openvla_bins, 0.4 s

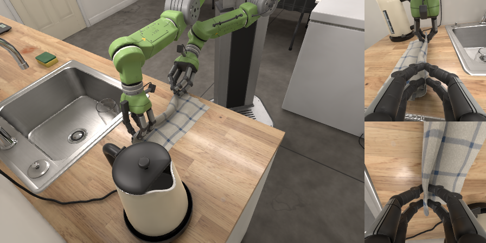R -134 33 746, 4 81 58, 85 28 -45, 0, tips 18 -6 147, 18 10 148, -18 8 149, -18 -8 148. L -23 -120 857, -37 90 -21, -84 -22 50, 0, tips 18 3 147, 18 -6 148, -18 -7 148, -18 8 148. Camera 1511, -9 -67 -74

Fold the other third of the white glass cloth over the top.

127 128 129 128 128 128 0 128 128 128 128 128 128 128 128 128 128 128 128 127 128 130 128 128 128 0 128 128 128 128 128 128 128 128 128 128 128 128
